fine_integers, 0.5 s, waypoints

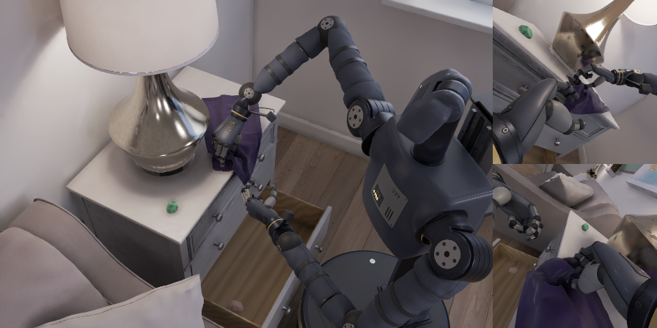R 425 -433 758, 15 9 -98, 80 58 17, 22, tips 14 29 124, 21 76 127, 4 56 126, -10 40 66, -22 39 59. L 347 -302 749, -41 -91 -3, -91 41 -7, 44, tips 15 -17 124, 24 -77 125, 6 -76 125, -10 -41 66, -22 -39 60. Camera 692 661 2007, -19 -63 -75, -96 28 1
42473,-43279,75813,13833,27093,2268,2248,1438,2887,12406,2076,7625,12739,402,5646,12556,-980,3983,6619,-2159,3893,5939,34749,-30185,74931,8648,-14433,9350,4435,1501,-1714,12434,2383,-7657,12536,637,-7641,12527,-984,-4061,6569,-2154,-3921,5978

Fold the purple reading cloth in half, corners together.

42398,-43404,75347,13829,27113,2262,4412,1366,1962,12537,2255,10338,12425,396,5587,12560,-984,3974,6619,-2124,3896,5896,34775,-30253,74889,8655,-14435,9341,4459,1460,-1643,12417,2386,-7657,12538,660,-7656,12538,-988,-4007,6609,-2177,-3945,5930
